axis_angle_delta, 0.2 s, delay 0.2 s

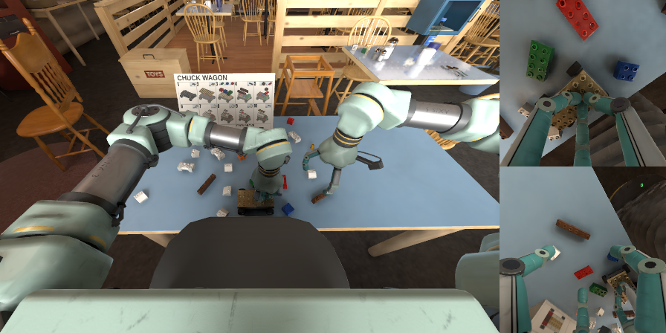R 399 -231 861, 0 0 -100, -41 91 0, 93, tips 0 -54 146, 47 27 146, -48 27 147. L 373 -54 779, 1 -1 -100, -24 -97 0, 4, tips 0 9 146, 9 -6 146, -8 -5 146. Base. Head 0 52. Camera 98 -2 1287, 62 0 -78, 0 -100 0

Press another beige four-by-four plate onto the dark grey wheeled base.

right position: 0.1 0.0 0.0; rotation: -0.47 0.88 0.00 0.1; thumb: 0.0 0.0 0.1; index: 0.0 0.0 0.0; middle: 0.0 0.0 0.0
left position: 0.0 0.2 -1.9; rotation: 0.83 0.54 0.12 0.5; gripper: 0.0; thumb: 0.0 -0.4 -0.1; index: -0.5 0.4 -0.3; middle: 0.5 0.4 -0.3
base: 0.0 0.0 0.0
head: 0.1 0.0
